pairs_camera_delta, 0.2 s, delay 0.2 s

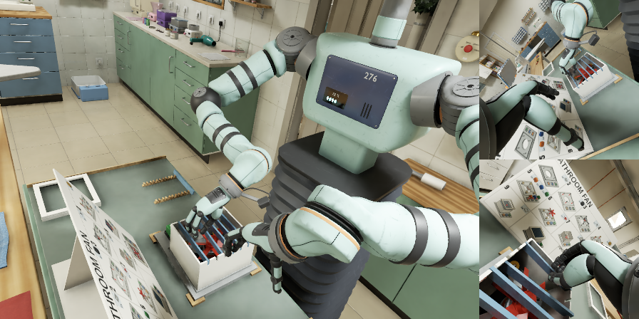R -94 169 737, -34 84 42, -76 2 -65, 8, tips 12 30 104, 18 50 105, 3 50 106. L 23 176 514, -14 85 51, 71 44 -55, 81, tips 13 10 103, 18 -89 104, 3 -90 105. Base. Camera 1512, 14 -85 -51

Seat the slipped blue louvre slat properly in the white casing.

R: position x=+18 y=-9 z=+19 rotation rx=+7.9 ry=+4.2 rz=-5.6 grip=+1 thumb thumb_x=+0 thumb_y=+0 thumb_z=+0 middle middle_x=+0 middle_y=-1 middle_z=+0 | L: position x=+0 y=+0 z=+0 rotation rx=+0.0 ry=+0.0 rz=+0.0 | base forward=+0 left=+0 turn_left=+0.0
